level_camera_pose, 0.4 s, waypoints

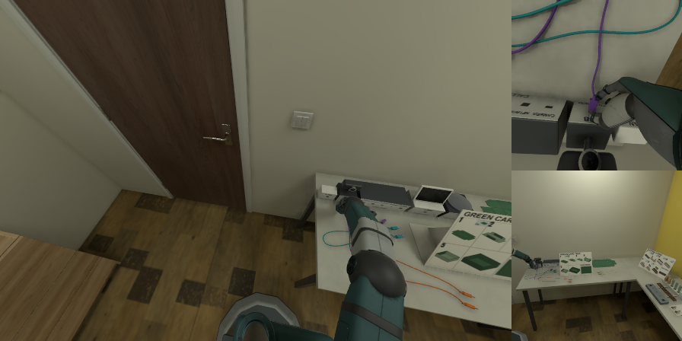R 471 821 407, 59 38 71, -37 91 -18, 1, tips 15 45 122, 23 82 126, 5 41 64. Base. Head 100 54. Camera 877, 0 81 59, 100 0 0
R618705352559538571463591482001t500500500i500500500m500500500 B500500500 E500500

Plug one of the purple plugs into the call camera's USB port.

R618706347569539561452588499004t500495503i498500500
